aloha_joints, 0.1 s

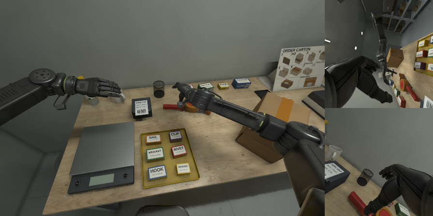R joints 59 40 -74 100 18 -43 66, 621 -75 1076, 37 25 -89, 87 23 43, 81, tips 12 -10 103, 17 89 104, 3 90 105, -10 91 102, -23 88 85. L joints 68 69 -71 97 153 -57 -117, 503 202 1189, 43 -58 -69, 38 81 -45, 73, tips 13 3 104, 18 -82 106, 3 -82 105, -11 -82 103, -23 -82 89. Torso joints 868. Base. Head 0 49. Camera 133 1 1536, 66 0 -75, 0 -100 0
[1.183, 1.209, -1.244, 1.701, 2.678, -0.995, -2.048, 0.90, 0.013, 0.003, 0.104, 0.018, -0.082, 0.106, 0.003, -0.082, 0.105, -0.011, -0.082, 0.103, -0.023, -0.082, 0.089, 1.032, 0.692, -1.287, 1.751, 0.316, -0.748, 1.146, 1.00, 0.012, -0.010, 0.103, 0.017, 0.089, 0.104, 0.003, 0.090, 0.105, -0.010, 0.091, 0.102, -0.023, 0.088, 0.085, 0.868, 0.000, 0.000, 0.000, 0.000, 0.849]

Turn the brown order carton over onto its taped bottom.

[1.187, 1.208, -1.243, 1.700, 2.677, -0.997, -2.043, 0.90, 0.013, 0.003, 0.104, 0.018, -0.081, 0.106, 0.003, -0.081, 0.105, -0.011, -0.082, 0.102, -0.023, -0.083, 0.089, 1.084, 0.743, -1.291, 1.871, 0.372, -0.830, 1.155, 1.00, 0.012, -0.010, 0.103, 0.017, 0.089, 0.104, 0.003, 0.090, 0.105, -0.010, 0.091, 0.102, -0.023, 0.088, 0.086, 0.867, 0.000, 0.000, 0.000, -0.002, 0.849]
